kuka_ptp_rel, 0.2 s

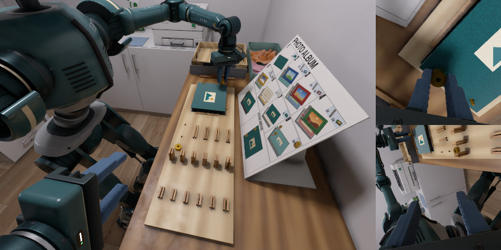R joints 124 95 -117 114 -31 77 16, 332 -277 1064, 0 89 -47, 0 -47 -89, 51. L joints 93 57 -95 95 -89 87 158, 484 304 920, 0 0 -100, -87 -49 0, 20. Torso joints 360. Base. Camera 476 -388 1316, -15 69 -71, 98 20 -2

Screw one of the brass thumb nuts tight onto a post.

L: PTP_REL {A1 -0.17, A2 0.72, A3 -0.05, A4 0.47, A5 -0.15, A6 -0.18, A7 -0.24}
L: GRIP(0.2)
